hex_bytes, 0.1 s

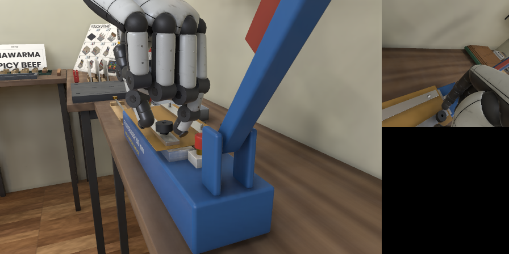R -36 101 356, 0 100 1, 84 0 -54, 18, tips 21 39 176, 21 95 178, 9 62 105, -14 57 94, -30 55 84. Base. Camera 205, 0 31 95, 100 0 0

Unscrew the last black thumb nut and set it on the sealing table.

8008008008097F6A30DE5800800800800800800800800800800800800800800800800800800
